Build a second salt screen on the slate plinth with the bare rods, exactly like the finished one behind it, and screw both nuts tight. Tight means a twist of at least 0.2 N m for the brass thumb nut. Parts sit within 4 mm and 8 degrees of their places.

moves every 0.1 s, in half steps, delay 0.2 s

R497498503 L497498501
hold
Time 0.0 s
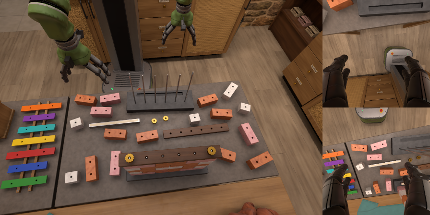C562 R435625352500600501600500496126t518426647i518574647m482574647r482426647e407584421 L525640421500600500400500502126t518574647i518426647m482426647r482574647e482601482

Re499496497 L498498504e504512495
Le505516493
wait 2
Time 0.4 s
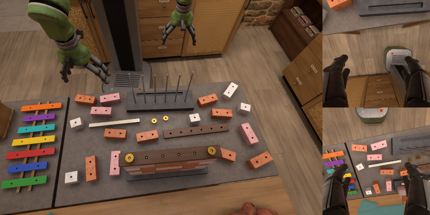C562 R435625352500600501600500496126t518426647i518574647m482574647r482426647e407583421 L525640422500600500400500502126t518574647i518426647m482426647r482574647e483603481

hold
hold
B502502501
R498498504 B507509502
B515519505
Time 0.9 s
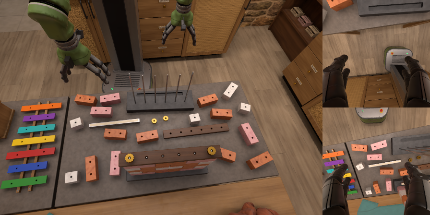C562 R435625352500600501600500497126t518426647i518574647m482574647r482426647e407584421 L525640421500600500400500502126t518574647i518426647m482426647r482574647e483603481

B524530508
B531538511
B536545512
L506504496 B539548513
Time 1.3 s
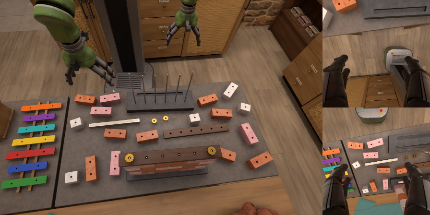C562 R446625346500600500600500498126t518426647i518574647m482574647r482426647e420583411 L534639416501600500400501501126t518574647i518426647m482426647r482574647e495603472

B540549513
B538547513
B534542512
B528535510
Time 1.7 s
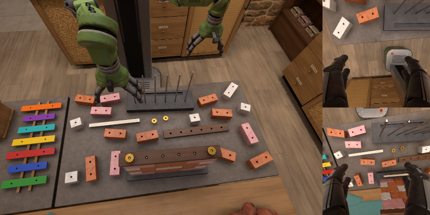C562 R474626328499600501600501502126t518426647i518574647m482574647r482426647e445583394 L560640402500600500400500497126t518574647i518426647m482426647r482574647e517603458

B521526507
B513516504
hold
hold
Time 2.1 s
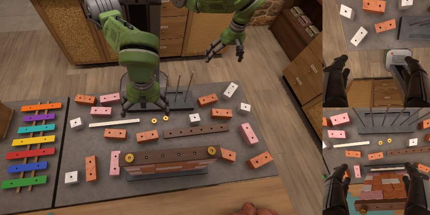C562 R493626318499600501600501505126t518426647i518574647m482574647r482426647e459584384 L576640394500600500400500494126t518574647i518426647m482426647r482574647e529602451

hold
hold
hold
hold
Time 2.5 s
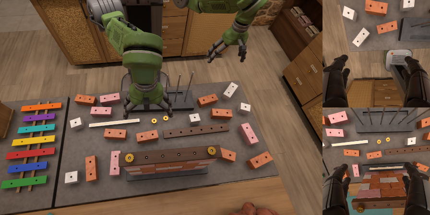C562 R492625318500600501600500505126t518426647i518574647m482574647r482426647e459584384 L575639395500600500400500494126t518574647i518426647m482426647r482574647e529603450

hold
hold
hold
hold
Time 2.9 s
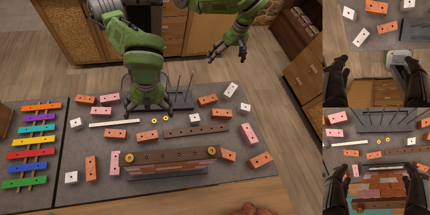C562 R494626318499600501600501505126t518426647i518574647m482574647r482426647e459583384 L577640394500600500400500494126t518574647i518426647m482426647r482574647e530603450

R473514508502484501500t500504500i500496500m500496500r500504500
R453532511503468499500t500509500i500491500m500491500r500509500
R443540510504462500500t500512500i500489500m500489500r500511500
R443538510504462500500t500510500i500489500m500489500r500511500
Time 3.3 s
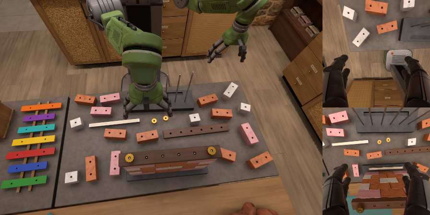C562 R490628319499600502599501513126t518429647i518571647m482571647r482429647e456588385 L576640395500600500400500494126t518574647i518426647m482426647r482574647e530603450

R443538513504462500500t500507500i500489500m500489500r500511500
R444538516504464500500t500505500i500489500m500489500r500511500
R446538517505462498500t500505500i500489500m500489500r500511500
R447538515504462497500t500506500i500489500m500489500r500511500
